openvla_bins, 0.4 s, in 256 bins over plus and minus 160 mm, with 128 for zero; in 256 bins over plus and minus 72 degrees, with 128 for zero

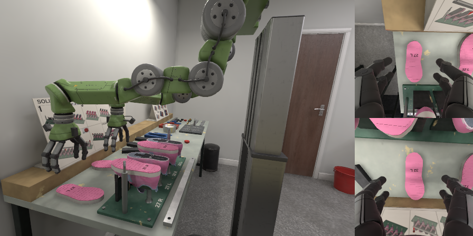R -294 127 804, -5 98 18, -17 17 -97, 117, tips 19 -67 147, 18 67 147, -18 67 147, -18 -67 147. L -403 161 599, -5 98 19, 25 -17 95, 92, tips 18 54 146, 18 -54 147, -18 -55 146, -18 54 147. Base. Camera 1219, 5 -98 -18

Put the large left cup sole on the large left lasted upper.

127 149 134 128 128 128 238 128 128 128 128 128 128 128 128 128 128 128 128 127 149 132 128 128 128 188 128 128 128 128 128 128 128 128 128 128 128 128 128 128 128
